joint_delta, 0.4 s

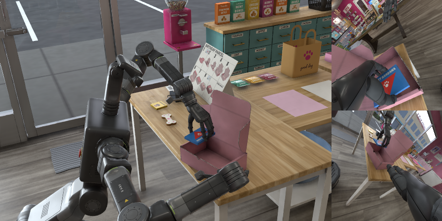R joints 88 82 -56 95 128 -80 -55, 467 -371 902, 6 16 -98, 34 92 18, 30, tips 55 104 74, 27 143 97, 5 153 102, -18 145 97, -40 123 85. L joints -32 140 57 121 106 -37 19, 453 62 892, 0 0 -100, -57 82 0, 75, tips 15 -5 124, 21 -95 127, 5 -94 125, -13 -93 122, -28 -94 107. Torso joints 132. Base. Camera 152 -1347 1738, 10 89 -45, 99 -14 -5

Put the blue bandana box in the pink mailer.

R500501500501501500500500i500500500m500501499r500500500 L416550558419496485459485t499483499i500502500m501508500r500504500l500500500 B500500500
